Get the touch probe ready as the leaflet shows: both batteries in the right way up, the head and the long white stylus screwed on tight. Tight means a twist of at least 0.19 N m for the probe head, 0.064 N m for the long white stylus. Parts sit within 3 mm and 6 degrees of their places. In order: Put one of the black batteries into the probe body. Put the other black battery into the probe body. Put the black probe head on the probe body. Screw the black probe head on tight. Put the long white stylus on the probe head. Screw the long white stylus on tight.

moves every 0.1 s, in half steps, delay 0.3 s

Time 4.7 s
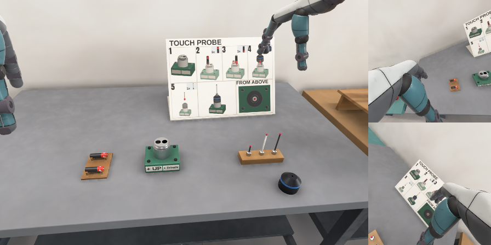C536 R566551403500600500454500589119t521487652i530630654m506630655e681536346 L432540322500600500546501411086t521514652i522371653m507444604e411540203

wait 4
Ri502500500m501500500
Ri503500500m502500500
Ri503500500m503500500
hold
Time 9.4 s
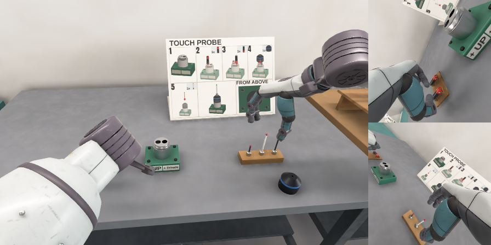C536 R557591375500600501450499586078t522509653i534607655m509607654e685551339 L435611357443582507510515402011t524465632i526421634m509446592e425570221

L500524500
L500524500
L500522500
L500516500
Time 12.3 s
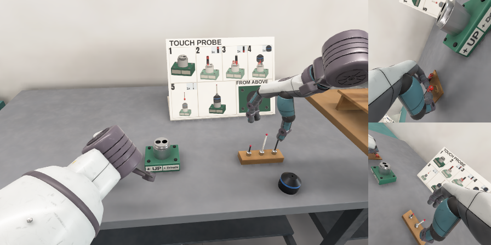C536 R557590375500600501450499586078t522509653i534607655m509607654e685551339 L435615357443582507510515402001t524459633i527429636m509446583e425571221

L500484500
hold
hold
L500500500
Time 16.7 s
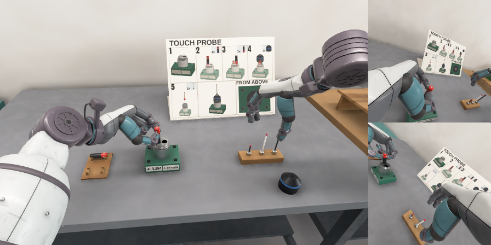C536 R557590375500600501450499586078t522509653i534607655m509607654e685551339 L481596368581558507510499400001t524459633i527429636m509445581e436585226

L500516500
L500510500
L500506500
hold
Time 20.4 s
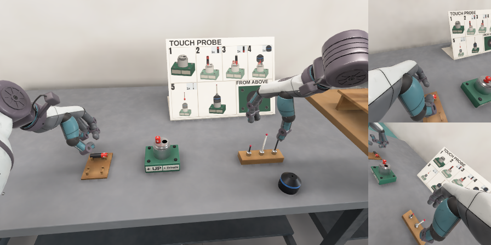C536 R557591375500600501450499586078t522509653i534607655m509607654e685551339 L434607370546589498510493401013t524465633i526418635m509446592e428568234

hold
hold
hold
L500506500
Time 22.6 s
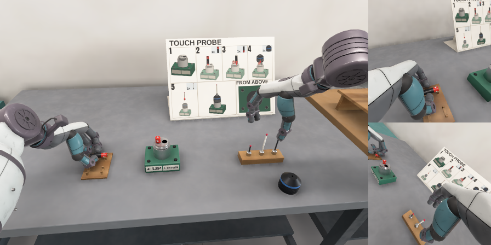C536 R557590375500600501450499586078t522509653i534607655m509607654e685551339 L433619370544590499511493401008t525462633i527422635m509446592e430572234

Lt500497500i501505500
Lt500496500i500499500
Lt500499499i500501499
Lt500498499i500503498m500500496
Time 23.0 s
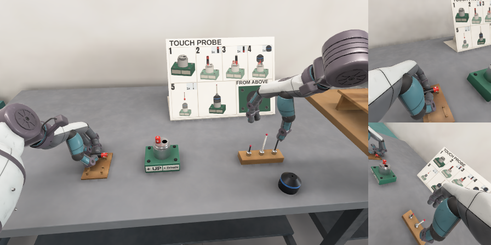C536 R557590375500600501450499586078t522509653i534607655m509607654e685551339 L433619370544590499510493401003t525460633i527428635m509446592e430572234

hold
Lt500497499i501505498m500500496
L498498499m500500496
L498496499m500500496
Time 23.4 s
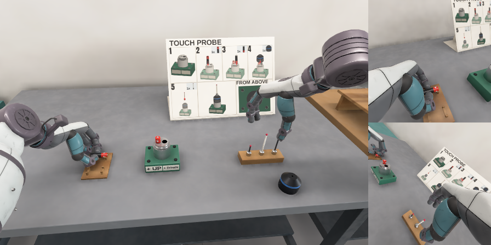C536 R557590375500600501450499586078t522509653i534607655m509607654e685551339 L433619370544590499511493401001t524459633i527428635m509446592e430572234

L500490500m500500496
L500486500m500500496
L501480498
L501474498t500497499i500503499m500499497
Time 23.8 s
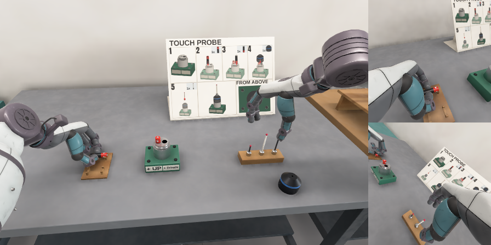C536 R557591375500600501450499586078t522509653i534607655m509607654e685551339 L433619370544590499511493401001t524459633i527430635m509446586e430572234

L500466500
L497466500
L500472500
L500484500
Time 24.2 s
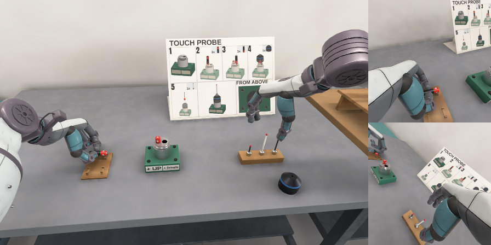C536 R557590375500600501450499586078t522509653i534607655m509607654e685551339 L433615370544590499511493401000t524458633i527430635m509445582e429571234

hold
hold
hold
hold
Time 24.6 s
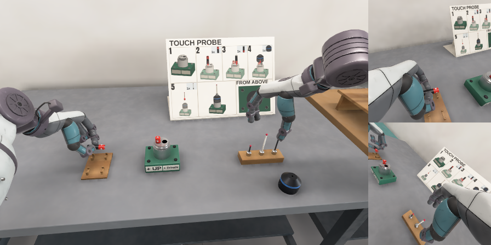C536 R557590375500600501450499586078t522509653i534607655m509607654e685551339 L433610370544590499511493401000t524458633i527430635m509445581e428569234

L503488500500500503500
L508472499501500506500
L518444500500502513500
L530424499499502520500
L543408499499502533500e477450502
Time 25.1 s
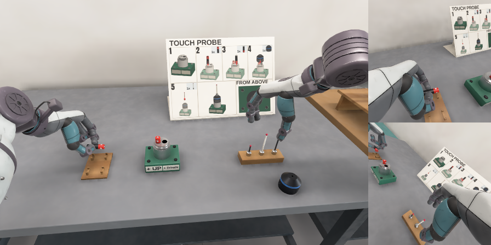C536 R557591375500600501450500586078t522509653i534607655m509607654e685551339 L433609370544590499511493401000t524458633i527430635m509445581e428568234

L554410498498502543500e478446508
L562428500499504548500t501496499
L565454500497504550500
L565476500497502550500
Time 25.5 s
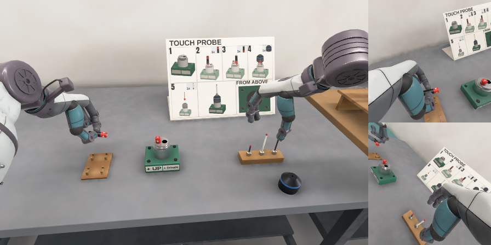C536 R557590375500600501450500586078t522509653i534607655m509607654e685551339 L438596370530595498511495401000t524458633i527430635m509445581e424562233

L565490500499502551500
L567500498499502551500
L565502500499502551500
L567504498496500551500
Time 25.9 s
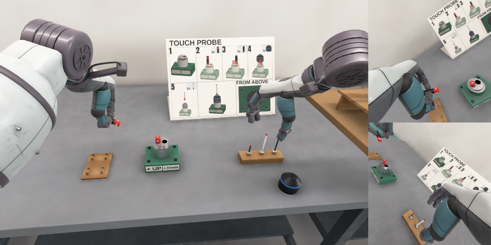C536 R557590375500600501450500586078t522509653i534607655m509607654e685551339 L449585370496600497510498401000t524458633i527430636m509445581e423555238

L567506498496500551500
L567504501498500553500e535490568
L565508500498500553500
L562506500497500550500
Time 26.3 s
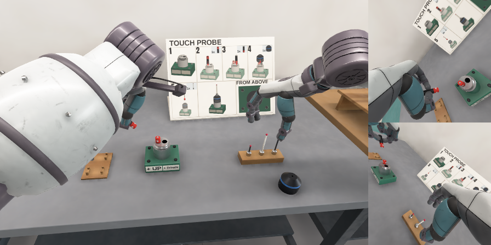C536 R557590375500600501450500586078t522509653i534607655m509607654e685551339 L461585369461592497510501400000t524458633i527430635m509445581e427554247

L558510499497498544500
L551506501497498541500
L544510500498498537500
L537516499499498533500e535496545
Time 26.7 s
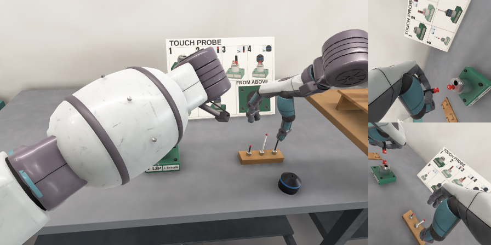C536 R557591375500600501450500586078t522509653i534607655m509607654e685551339 L472585369431573497509504400000t524458633i527430635m509445581e435553261

L530522499499498526500
L518528500499500517500
L511532499498500509500
R500500500 L503526500
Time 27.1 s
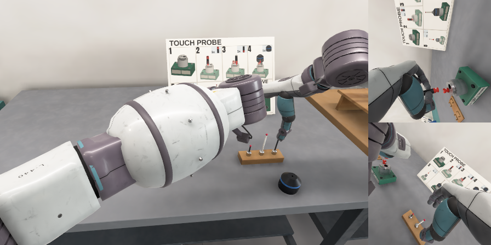C536 R557591375500600501450500586078t522509653i534607655m509607654e685551339 L481586369415552495509506401000t524458633i527430635m509445581e443553271

L502516501
hold
L500502500
hold
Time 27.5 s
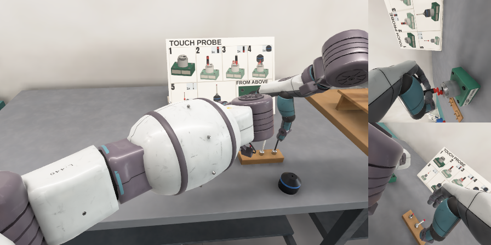C536 R557590375500600501450499586078t522509653i534607655m509607654e685551339 L483591369411545495509506401000t524458633i527430635m509445581e446555274

hold
L501504498
L501506498
L501508498
L500510500499500502500
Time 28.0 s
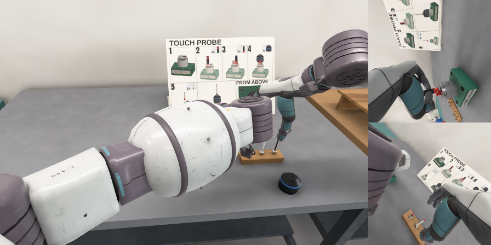C536 R557590375500600501450499586078t522509653i534607655m509607654e685551339 L483592369411545495509506401000t524458633i527430635m509445581e446555274

L500514500
L500516500
L500518500
L500518500
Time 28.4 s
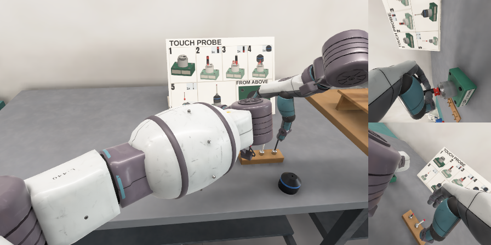C536 R557590375500600501450499586078t522509653i534607655m509607654e685551339 L483593368411545495509506401000t524458633i527430635m509445581e447556274

L500516500e500500500
L500510500
hold
hold
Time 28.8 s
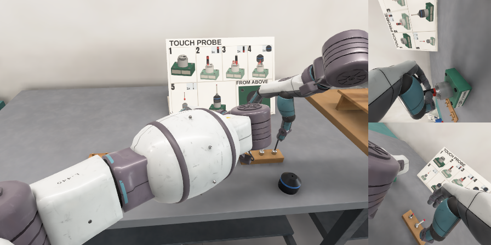C536 R557590375500600501450499586078t522509653i534607655m509607654e685551339 L483597368411545494509506401000t524458633i527430635m509445581e447558273

hold
R501496498500498500500 Lt501498499
R502494494 Lt500499500i500501500
R505488488500496500500 L500502500t500501500i500499500
R508484481500494500500 L501500498
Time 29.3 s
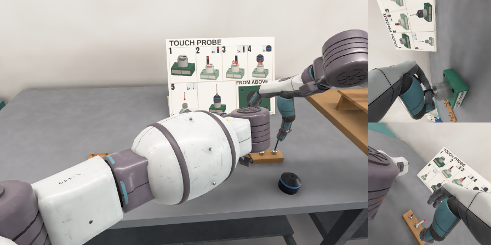C536 R557590375500600501450499586078t522509653i534607655m509607654e685551339 L483598368411545495509506401000t524458633i527430635m509445581e447558274

R513482472500490500500 L504490498t500501500i500499500
R516484462500486500500 L508476499t500502500i500498500
R520488451498482499500 L510462501500500497500t500504500i500497500
R523492444497482500500 L503452500501504493500t500506500i499492500m500501505
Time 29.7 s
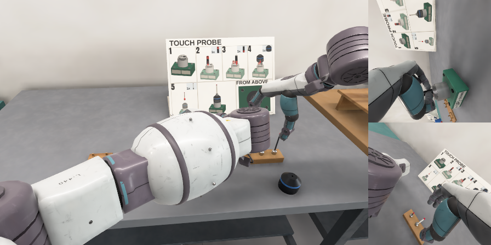C536 R558588373500600501447499585078t522509653i534607655m509607654e686550339 L483598368411545495509506401001t524458633i527429636m509445581e447558274

R523496441499480502500 L467448496501510477500t500507501i499491500m500500507e449474458
R523502441500480500500 L428452490499518460500t500504500m500500507e414470413
R520508444500482500500 L395456485499522448500t500501500m500500507e394468378
R517516449498484499500 L383464484498524443500e399468361
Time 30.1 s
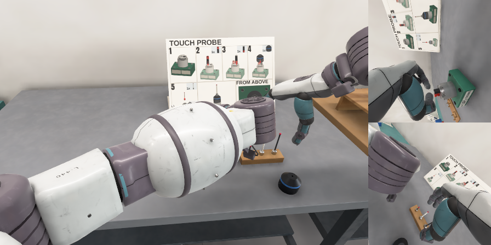C536 R562586364500600501438500578078t522509653i534607655m509607654e693546335 L485592368412547496508506400006t524462633i527425636m509445582e447556274

R513524459498486499500 L379468485495524441500m499500504e411466360
R514530470497488500500 L380468488492524441500e429460370
R512538479497492500500 L380474488491524443500m500500501e444462386
R507534485500494500500 L380468491491522443500
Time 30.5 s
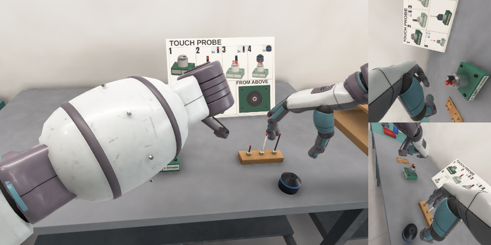C536 R566587352500600501428499570078t522509653i534607655m509607654e701542330 L468584367430572506495503400013t524465633i526419636m509445591e428550253

R502534488 L387474489488520446500
R501530493 L396478491490518450500
R501526498 L410484495489516457500
R501524498 L423496496490514465500
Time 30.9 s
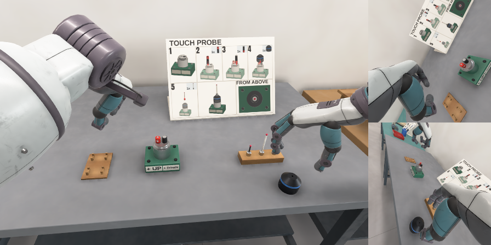C536 R568594347500600501424499565078t522509653i534607655m509607654e704541327 L446579364464593508480501402013t524465633i526418636m509445593e416542231

R502518501500498500500 L449512499492510475500
R500514500 L470526498496504486500
R500510500 L487524500
R501506498 L496516499498500499500
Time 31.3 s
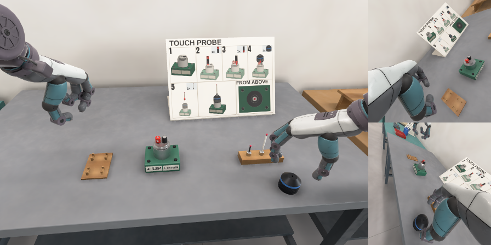C536 R568599346500600501423500564078t522509653i534607655m509607654e705543326 L429576363494600503468501405013t524465633i526418636m509445593e415539227

hold
hold
hold
hold
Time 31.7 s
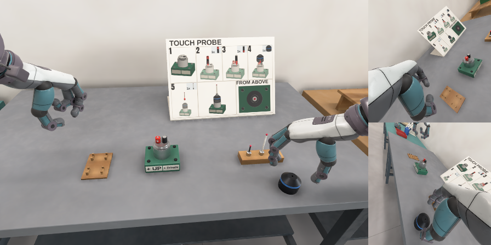C536 R569602346500600501423500564078t522509653i534607655m509607654e705544325 L425580362500600501466501406013t524465633i526418636m509445593e415542228

R499508502
R499518502
R500532500
R502542501
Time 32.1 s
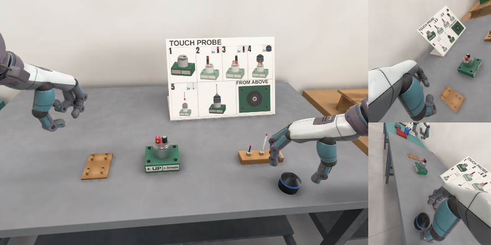C536 R569602346500600501423500564078t522509653i534607655m509607654e705544325 L425581362500600500466500406013t524465633i526418636m509445593e415542228

R503544500
R502538501
R500530500
R498522499
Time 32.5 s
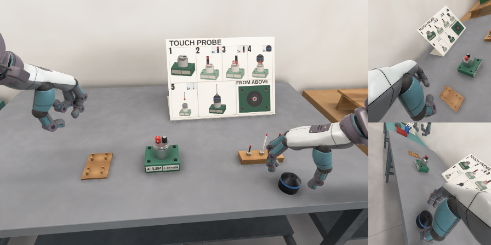C536 R569609346500600501423500564078t522509653i534607655m509607654e704546325 L425580362500600500466500406013t524465633i526418636m509445593e415542228

R498516499
R500510500
hold
hold
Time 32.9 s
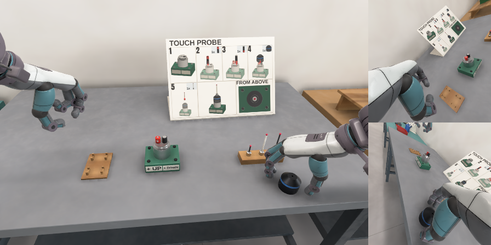C536 R569614346500600501423500564078t522509653i534607655m509607654e704548324 L425580362500600500466500406013t524465633i526418636m509445593e415542228

R501502498t500502500i500498500m500498500
Rt500505500i500495500m500495500
R500500500
Rt500505500i500495500m500495500
Rt500504500i500495500m500495500
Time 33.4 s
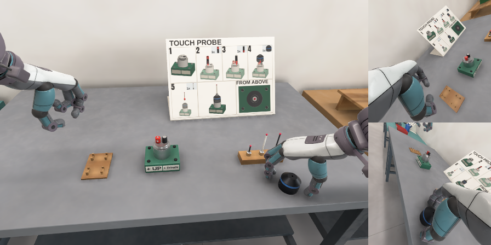C536 R569615346500600501423500564076t522510653i534606655m509606654e704549324 L425580362500600500466500406013t524465633i526418636m509445593e415542228

Rt500504500i500495500m500495500
Rt500504500i500495500m500495500
Rt500504500i500495500m500495500
Rt500504500i500495500m500495500
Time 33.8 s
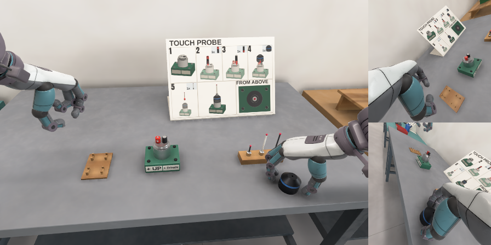C536 R569615346500600501423500564064t522516653i534599655m509600654e704549324 L425580362500600500466500406013t524465633i526418636m509445593e415542228

Rt500504500i500495500m500495500
Rt499504500i500495500m500495500
Rt499504500i500495500m500495500
Rt500504500i500495500m500495500
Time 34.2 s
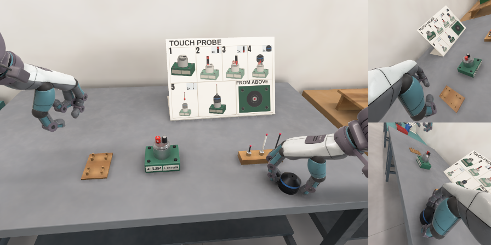C536 R569615346500600501423500564053t522520653i534593655m509593654e704549324 L425580362500600500466500406013t524465633i526418636m509445593e415542228

Rt500500499i500495500m500495500
Rt500505499i500497499m500498499
Rt501519497i499492498m500493498
R500498500t503532493i498488497m499489496
R500492500t503534491i498485496m499486495
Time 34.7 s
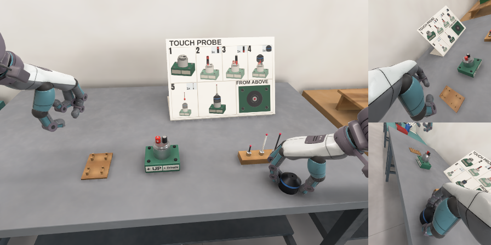C536 R569615346500600501423500564045t521522653i534587655m509587655e704549324 L425580362500600500466500406013t524465633i526418636m509445593e415542228

R500486500t503534491i498483496m499484495
R500480500
R501476498t503532491
R500466500
